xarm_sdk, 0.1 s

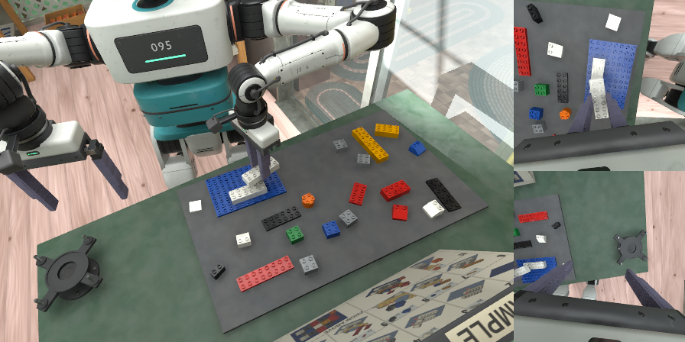R 494 -154 237, 0 0 -100, 0 -100 0, 128. L 369 185 84, 1 0 -100, -88 -48 -1, 30. Base. Camera 895 177 718, -64 0 -77, 13 99 -10
right.set_servo_cartesian([494.5, -154.3, 237.1, -180.0, 0.0, 0.0])
right.set_gripper_position(850)
left.set_servo_cartesian([368.8, 185.4, 83.9, -179.4, 0.0, -61.2])
left.set_gripper_position(203)
base.move(0.0, 0.0, 0.0)

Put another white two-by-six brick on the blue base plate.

right.set_servo_cartesian([494.6, -154.4, 236.8, -179.9, 0.0, -0.1])
left.set_servo_cartesian([339.8, 142.7, 63.9, -180.2, 0.1, -72.6])
left.set_gripper_position(137)
base.move(-0.1, 0.0, 0.0)
